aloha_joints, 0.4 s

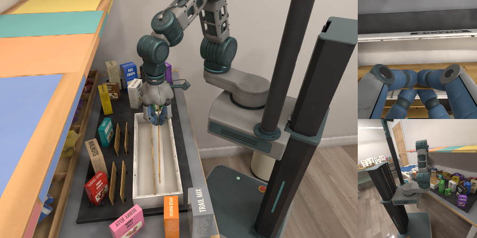R joints 9 -91 14 111 2 56 -1, 279 318 153, 2 -3 -100, 15 99 -2, 4, tips 0 -11 157, 11 0 157, 0 12 157, -12 0 157. Torso joints 591. Base. Camera -158 868 704, 42 -66 -62, -85 -53 -1
[0.152, -1.586, 0.242, 1.938, 0.035, 0.984, -0.017, 0.02, 0.000, -0.011, 0.157, 0.011, 0.000, 0.157, 0.000, 0.012, 0.157, -0.012, 0.000, 0.157, 0.591, 0.000, 0.000, 0.000]

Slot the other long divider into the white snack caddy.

[0.183, -1.617, 0.255, 2.003, -0.047, 0.863, -0.003, 0.00, 0.000, 0.002, 0.149, -0.009, 0.000, 0.144, 0.000, -0.007, 0.146, 0.008, 0.000, 0.145, 0.591, 0.000, 0.000, 0.000]
